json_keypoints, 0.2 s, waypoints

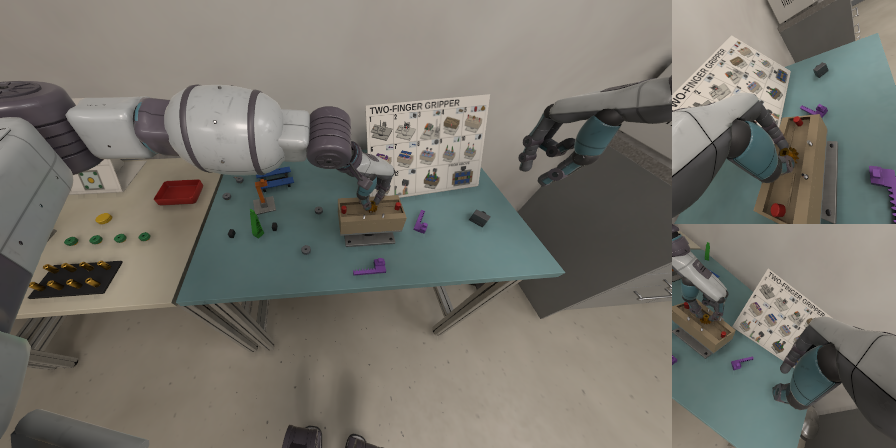R 614 -297 300, 0 0 -100, 90 43 0, 10, tips 21 37 153, 23 80 155, 8 54 93. L 648 -1 126, 2 -2 -100, -75 66 -3, 3, tips 23 -43 153, 24 -76 154, 9 -56 79. Base. Head 11 51. Camera 202 14 561, 62 12 -77, 18 -98 0
{"right": {"points": [613.8, -296.9, 420.4, 600.7, -303.6, 300.3, 627.7, -290.8, 300.4], "thumb": [21.4, 36.6, 153.3], "index": [23.1, 79.6, 155.3], "middle": [8.1, 54.3, 93.1]}, "left": {"points": [645.0, 1.2, 245.9, 639.3, 6.3, 125.6, 656.7, -8.8, 126.3], "thumb": [22.6, -42.7, 152.7], "index": [24.1, -76.1, 154.5], "middle": [8.9, -56.1, 78.5]}, "base": [0.0, 0.0, 0.000], "head": [0.185, 0.885]}

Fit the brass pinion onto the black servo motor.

{"right": {"points": [614.0, -296.9, 420.4, 600.8, -303.7, 300.4, 628.0, -290.7, 300.5], "thumb": [21.2, 36.0, 153.3], "index": [23.0, 79.4, 155.2], "middle": [8.5, 54.4, 92.6]}, "left": {"points": [645.0, 1.2, 242.9, 640.4, 5.3, 122.6, 655.5, -7.8, 123.3], "thumb": [23.8, -51.3, 150.2], "index": [25.4, -67.7, 151.9], "middle": [8.9, -56.2, 78.6]}, "base": [0.1, 0.0, 0.000]}
